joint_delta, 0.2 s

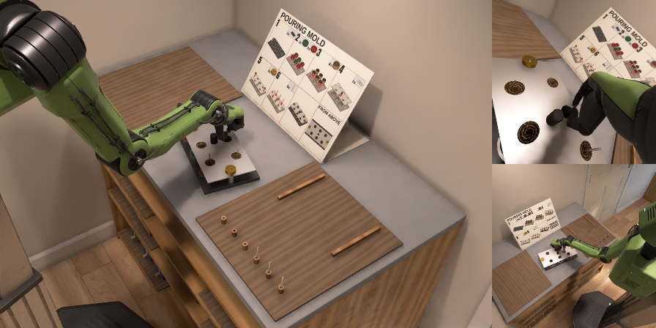R joints 16 -3 69 -43 -7, 593 -129 62, 9 -3 -100, 99 11 8, 0, tips 17 34 106, 19 55 108, 7 43 70, -10 41 62. Torso joints 936. Base. Camera -354 -900 1120, 58 43 -69, 61 -79 1

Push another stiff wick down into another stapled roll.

R500500500500500506t500498500i499507500m500500502r500500503 B500500500
